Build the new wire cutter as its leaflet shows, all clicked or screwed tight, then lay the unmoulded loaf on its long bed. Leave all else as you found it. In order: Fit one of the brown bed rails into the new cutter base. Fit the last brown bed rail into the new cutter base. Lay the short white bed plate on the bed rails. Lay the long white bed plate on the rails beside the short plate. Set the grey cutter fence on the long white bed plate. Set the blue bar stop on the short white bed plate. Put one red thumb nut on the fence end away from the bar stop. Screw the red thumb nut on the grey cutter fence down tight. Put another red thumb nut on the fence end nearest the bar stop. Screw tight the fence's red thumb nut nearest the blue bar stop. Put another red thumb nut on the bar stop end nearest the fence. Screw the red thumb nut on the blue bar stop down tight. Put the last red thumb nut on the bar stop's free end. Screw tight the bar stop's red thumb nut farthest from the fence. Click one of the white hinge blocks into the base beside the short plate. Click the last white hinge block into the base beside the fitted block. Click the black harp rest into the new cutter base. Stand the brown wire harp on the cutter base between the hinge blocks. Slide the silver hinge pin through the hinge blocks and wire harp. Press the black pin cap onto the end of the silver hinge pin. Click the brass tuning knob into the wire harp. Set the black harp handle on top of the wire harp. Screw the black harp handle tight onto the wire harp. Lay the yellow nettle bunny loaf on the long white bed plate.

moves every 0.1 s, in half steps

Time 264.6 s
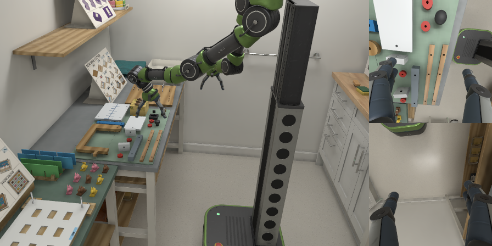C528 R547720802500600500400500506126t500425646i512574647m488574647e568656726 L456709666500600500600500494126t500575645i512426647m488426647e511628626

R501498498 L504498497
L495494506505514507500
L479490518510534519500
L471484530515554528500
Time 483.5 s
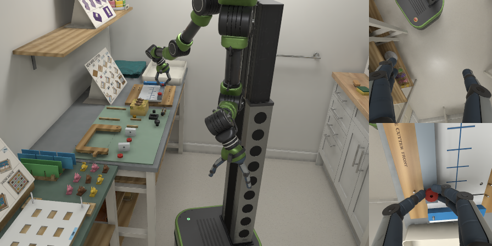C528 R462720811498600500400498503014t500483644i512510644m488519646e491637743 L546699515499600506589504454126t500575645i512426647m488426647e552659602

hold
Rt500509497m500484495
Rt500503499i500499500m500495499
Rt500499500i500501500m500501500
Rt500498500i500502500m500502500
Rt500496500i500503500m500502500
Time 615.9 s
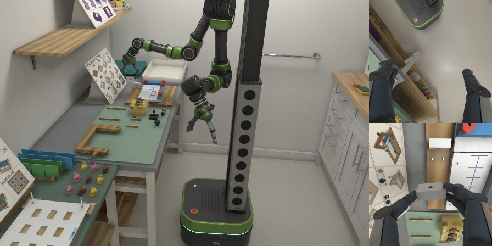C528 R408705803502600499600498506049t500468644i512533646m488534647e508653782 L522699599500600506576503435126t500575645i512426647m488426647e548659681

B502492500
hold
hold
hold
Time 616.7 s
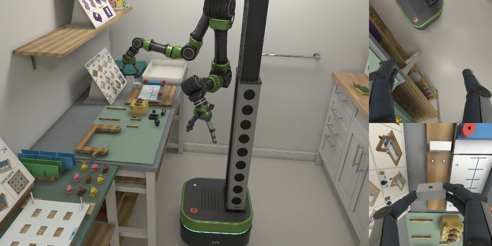C528 R408705804502600500600498506049t500468644i512533646m488534647e508653784 L522699600500600506576504435126t500575645i512426647m488426647e548659683

R520534540501506498500
R531554561501510498500
R534560569501510498500t500530490i500473492m500472491
R530556563501510498500
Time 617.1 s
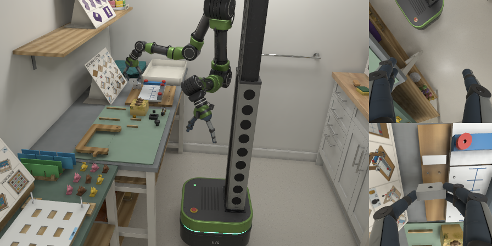C528 R412713813503600500600497501049t500467644i512533646m488534647e510654786 L522699600500600506576504435126t500575645i512426647m488426647e548659683

R524542549501508498500
R517524529
R509510514
hold
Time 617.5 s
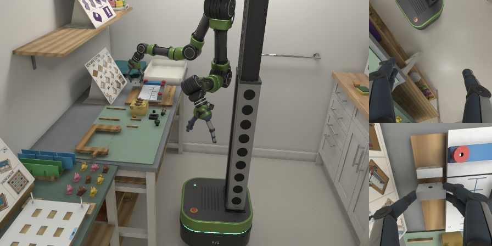C528 R415718818504600500600496498048t500467644i512532646m488534646e511654788 L522699600500600506576504435126t500575645i512426647m488426647e548659683

hold
hold
hold
R503510499499500502500
R504522497
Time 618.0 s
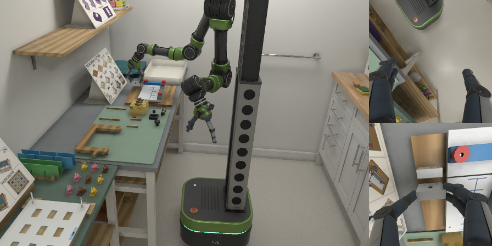C528 R414718818504600500600496498048t500467644i512532646m488534646e511654788 L522699600500600506576504435126t500575645i512426647m488426647e548659683

R504526497499500502500
R504522497499500502500
R501516498
R503514499
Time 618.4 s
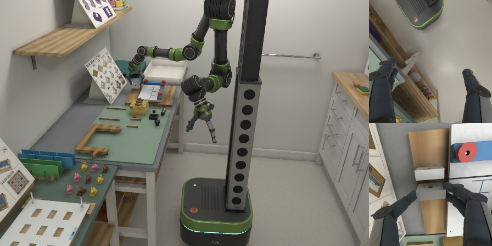C528 R415722818503600499600497498048t500467644i512532646m488534646e511654788 L522699600500600506576504435126t500575645i512426647m488426647e548659683

R503516499
R503516499
R502512501
hold
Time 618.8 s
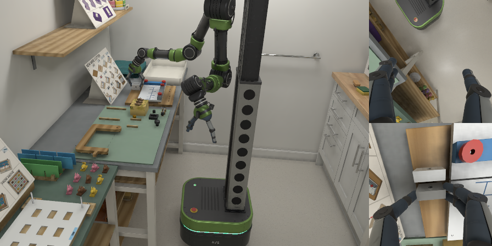C528 R415725818503600499600497498048t500467644i512532646m488534646e511654788 L522699600500600506576504435126t500575645i512426647m488426647e548659683

hold
hold
R503506499
R503514499t500532489i500472491m500471491
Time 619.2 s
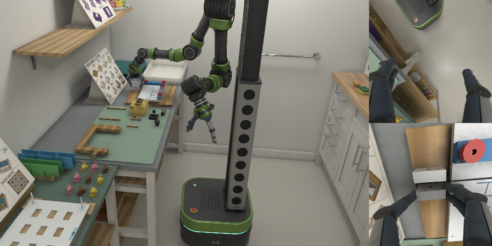C528 R415726818503600499600497498048t500468644i512532646m488534646e510654788 L522699600500600506576504435126t500575645i512426647m488426647e548659683

R503520499
R503528499
R503534499
R502538501t500533487i500473492m500472492
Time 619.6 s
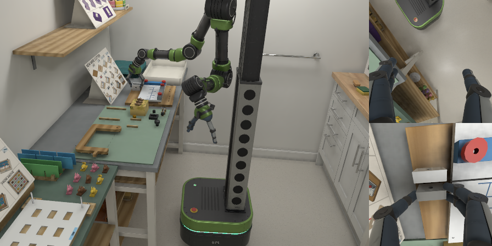C528 R415726818502600500600498498048t500468644i512533646m488534646e509653788 L523699599500600506576504435126t500575645i512426647m488426647e548658683

R502540501
hold
hold
hold
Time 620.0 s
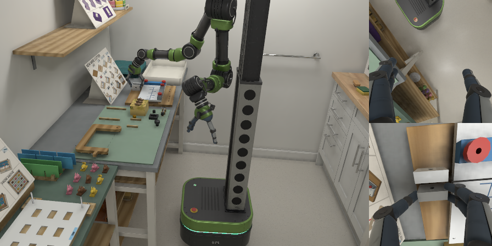C528 R414727818503600500600497498048t500470643i512534645m488536645e508653789 L523699599500600506576504435126t500575645i512426647m488426647e548658683

R507524499
R507512499
R506500501
R506492501
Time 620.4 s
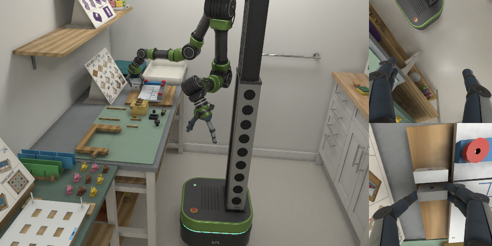C528 R414726818503600499600497498048t500470643i512534646m488536645e509654788 L522699600500600506576504435126t500575645i512426647m488426647e548659683

R506490501
hold
hold
R504492500
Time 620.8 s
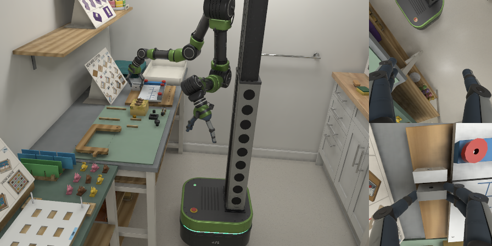C528 R414726818503600499600497498048t500469644i512533646m488535646e510654788 L522699600501600506576503435126t500575645i512426647m488426647e548659683

hold
Rt500532488i500473493m500472493
Rt500517496i500486498m500485498
Rt500501500i500499500m500499500
Rt500499500i500501500m500501500
Rt500498500i500503500m500503500
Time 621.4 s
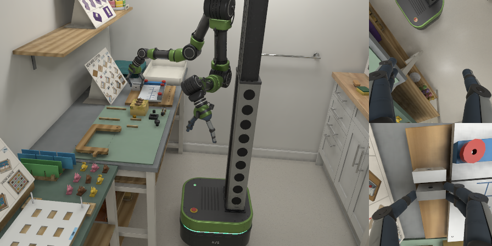C528 R415726818503600499600497498053t500465644i512534647m488536646e511654788 L522699600500600506576504435126t500575645i512426647m488426647e548659683

Rt500498500i500504500m500504500
Rt500493500i500507500m500507500
Rt500492500m500504500
Rt500493501
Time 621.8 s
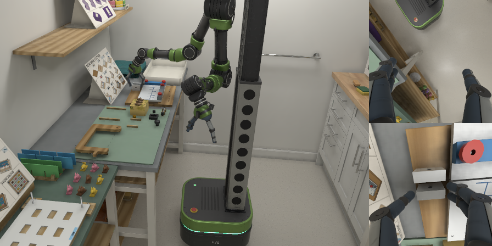C528 R415725818503600499600497498065t500459644i512540647m488541646e511654788 L522699600500600506576504435126t500575645i512426647m488426647e548659683

Rt500497501m500501500
hold
R503490499i500501500
R503476499
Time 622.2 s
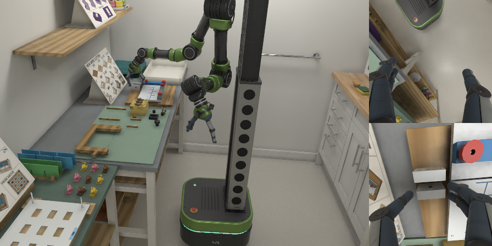C528 R415725818503600499600497498068t500457645i512541646m488542646e511654788 L522699600500600506576504435126t500575645i512426647m488426647e548659683

R504456493500496500500t500503500i500498500m500498500
R510434480500492500500t500514498i500489499m500489499
R520428456500482500500t500505500i500496500m500496500
R534438425500468500500t500517497i500486498m500486498
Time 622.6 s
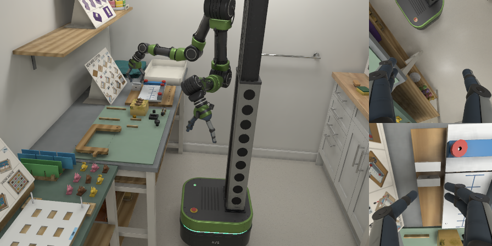C528 R416715814503600500600497504053t500465645i512535646m488536646e513655787 L522699600500600506576504435126t500575645i512426647m488426647e548659683

R545454400500456500500t500495501i500503501m500503501
R550468386500452500500
R551478384500450500500i500507501
R550484386498450499500
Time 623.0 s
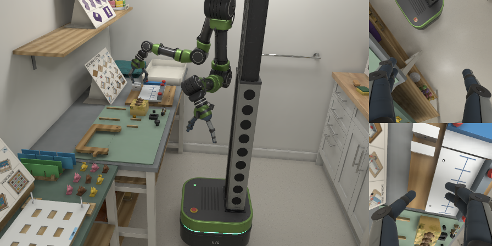C528 R424709795502600501595497531059t500461646i512537647m488538647e522658781 L522699600500600506576504435126t500575645i512426647m488426647e548659683

R548490385497450501500
R548492385497450501500
R550496386498450499500
R550498386498450499500
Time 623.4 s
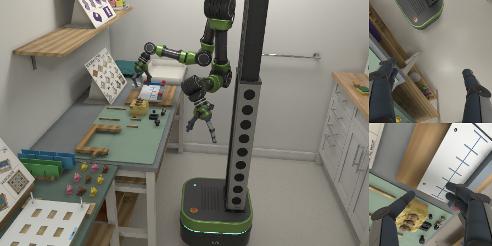C528 R432708775502600501582498558060t500461646i512538647m488538647e530660777 L522699600501600506576504435126t500575645i512426647m488426647e548659683

R550500386500450500500
R550504386499452502500
R550506386497452501500
R552510387498452499500
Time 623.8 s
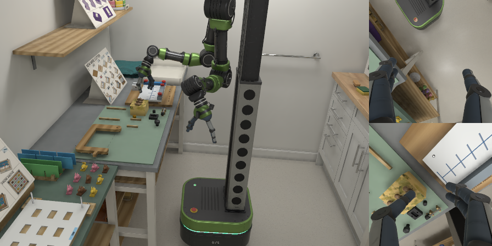C528 R439709756501600502562498578060t500461646i512538647m488538647e535660776 L522699600500600506576504435126t500575645i512426647m488426647e548659683

R549510388498450499500
R550514386498450499500
R550520386498450499500
R550526386497450501500
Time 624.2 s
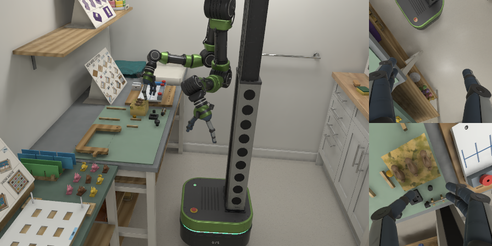C528 R447712737501600502537498593060t500461646i512538647m488538647e536660774 L522699600501600506576504435126t500575645i512426647m488426647e548659683

R549534388497452501500
R548544394499454502500
R541550413500462500500
R529552440498474499500
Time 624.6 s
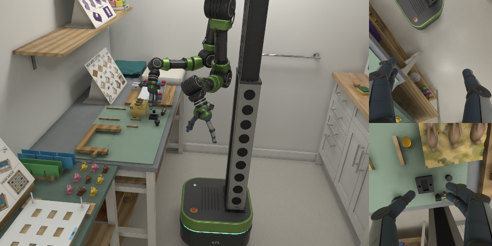C528 R454719720500600503512497599060t500461646i512538647m488538647e535660772 L522699600500600506576504435126t500575645i512426647m488426647e548659683

R515542467498486499500
hold
hold
hold
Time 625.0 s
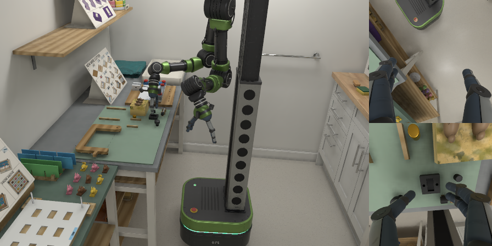C528 R455724717500600502508498600060t500461646i512538647m488538647e534660771 L522699600500600506576504435126t500575645i512426647m488426647e548659683

hold
R503520504
R503540504
R503550504
R503548504
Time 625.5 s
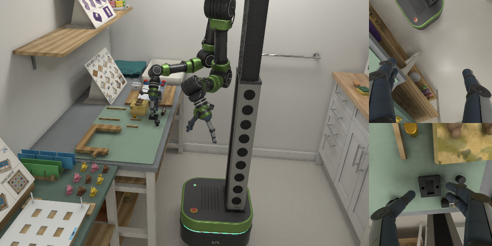C528 R455729717500600502508498600060t500461646i512538647m488538647e533660771 L522699600500600506576504435126t500575645i512426647m488426647e548659683

R503538504
R502530501
R502516501
R502508501
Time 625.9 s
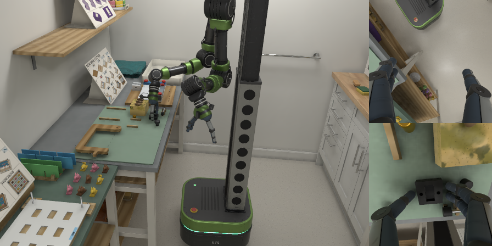C528 R455735717500600502508498600060t500461646i512538647m488538647e532660771 L522699600500600506576504435126t500575645i512426647m488426647e548659683

hold
Rt500504500i500496500m500496500
Rt500505500i500495500m500495500
Ri500495500m500495500
Rt500505500i500495500m500495500
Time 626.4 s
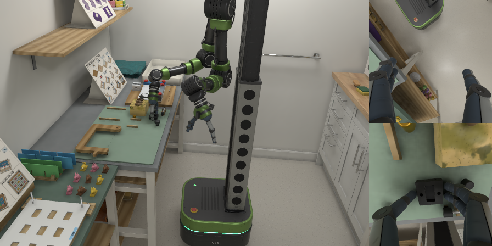C528 R455735717500600501508499600054t500464646i512534647m488534647e532660771 L522699599500600506576504435126t500575645i512426647m488426647e548659683

Rt500505500i500495500m500495500
Rt500505500i500495500m500495500
Rt500505500i500495500m500494500
Rt500507499i500495499m500495499
Rt500520494i500486496m500486496
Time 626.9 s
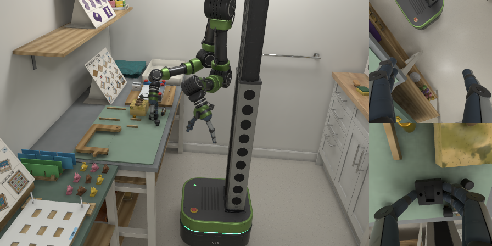C528 R455735717500600501508499600047t500466646i512530647m488530647e532660771 L522699600500600506576504435126t500575645i512426647m488426647e548659683

Rt500532488i500477492m500477492
Rt500534486i500474491m500474491
Rt500534487i500473491m500472491
Rt500533487
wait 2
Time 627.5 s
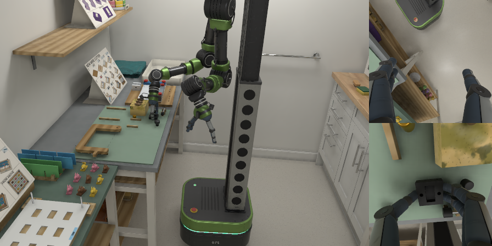C528 R455735717500600502508498600043t500469644i512529646m488529647e532660771 L522699600500600506576504435126t500575645i512426647m488426647e548659683

R502490501
R502478501
R502464501
R502450501
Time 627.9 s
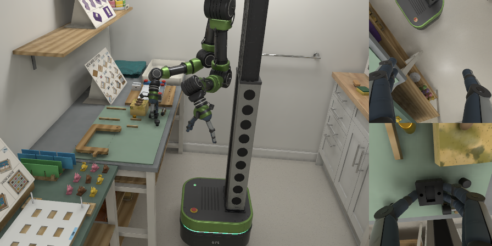C528 R455732717500600502508498600043t500469644i512529646m488529647e533660771 L522699600500600506576504435126t500575645i512426647m488426647e548659683

R495432504500498500500
R486416509500496500500
R480408512500494500500
R480408512500494500500
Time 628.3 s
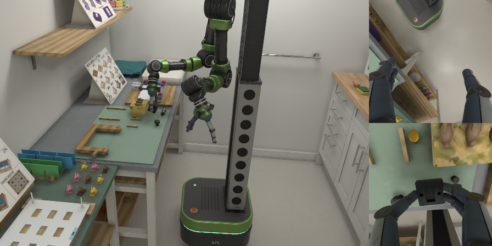C528 R453720718500600502506498600043t500469644i512529646m488529647e533660771 L522699600500600506576504435126t500575645i512426647m488426647e548659683

R483422511500494500500
R489442508
R495466506
R498482504500498500500
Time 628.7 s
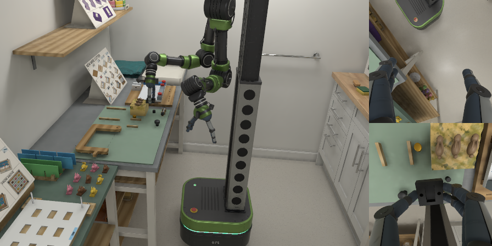C528 R451709720500600501504499600043t500469644i512529646m488529647e531660771 L522699600500600506576504435126t500575645i512426647m488426647e548659683

hold
hold
hold
hold
B500498500
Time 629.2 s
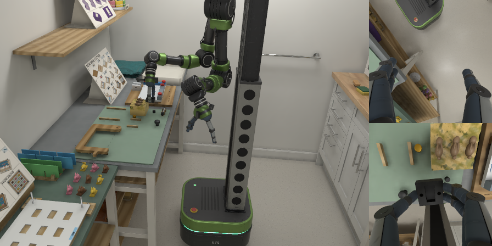C528 R450708720500600501503499600043t500469644i512529646m488529647e530660770 L522699600500600506576504435126t500575645i512426647m488426647e548659683

B498492500
B496482500
B495472501
B493463501
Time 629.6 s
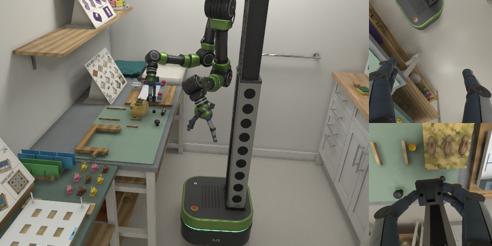C528 R452708725500600502503498600043t500469644i512529646m488529647e532660778 L523700605501600507576504435126t500575645i512426647m488426647e549658690

B491455501
B490448501
B489443501
B488439501
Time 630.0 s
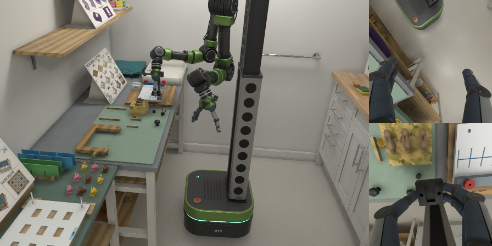C528 R457708748500600501503499600043t500469644i512529646m488529647e537660799 L529699629500600506576504435126t500575645i512426647m488426647e555658712

B488436501
B488434501
B487433501
B487434501
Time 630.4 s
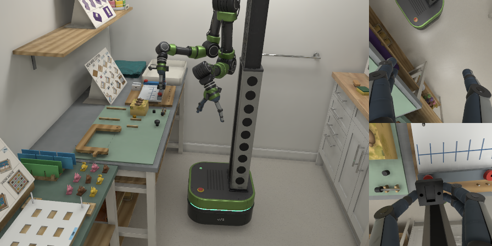C528 R464708776500600502502498600043t500469644i512529646m488529647e543660828 L536699657500600506576504435126t500575645i512426647m488426647e561659740

B488437501
B489440501
B489445501
B490451501
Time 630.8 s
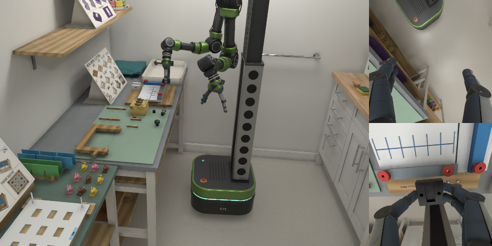C528 R470708803500600501502499600043t500469644i512529646m488529647e549660854 L542699684500600506577503436126t500575645i512426647m488426647e567659767

B492459501
B494467501
B495476500
R501500494 B497485500
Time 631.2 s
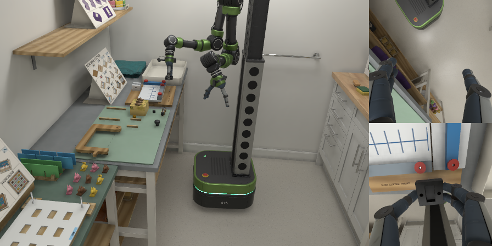C528 R473708818500600501502499600043t500469644i512529646m488529647e552660869 L546699699500600506577503436126t500575645i512426647m488426647e571659782

B499494500
hold
hold
hold
